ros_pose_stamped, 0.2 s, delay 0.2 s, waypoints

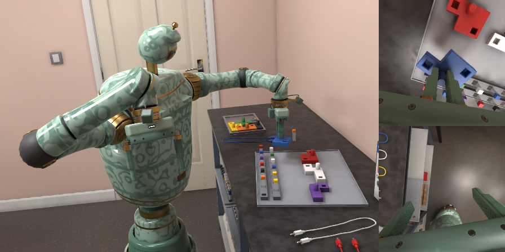R 367 -422 301, 23 -20 -95, -62 -78 1, 110. L 428 344 114, 0 -1 -100, 50 -87 1, 15. Base. Camera 887 -1104 702, -49 80 -33, 86 49 -9
right_pose: {position: {x: 0.3673, y: -0.4218, z: 0.3006}, orientation: {x: 0.934, y: -0.323, z: 0.145, w: 0.054}}
right_gripper: {position: 0.1100}
left_pose: {position: {x: 0.4278, y: 0.3437, z: 0.1140}, orientation: {x: 0.966, y: 0.258, z: -0.001, w: 0.005}}
left_gripper: {position: 0.0147}
base: {forward: 0.0000, left: 0.0000, turn_left: 0.000}

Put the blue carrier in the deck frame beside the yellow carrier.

right_pose: {position: {x: 0.3677, y: -0.4217, z: 0.3007}, orientation: {x: 0.934, y: -0.324, z: 0.145, w: 0.055}}
left_pose: {position: {x: 0.3613, y: 0.4426, z: 0.1135}, orientation: {x: 0.998, y: 0.069, z: -0.004, w: 0.006}}
left_gripper: {position: 0.0000}
base: {forward: -0.0002, left: 0.0003, turn_left: 0.000}
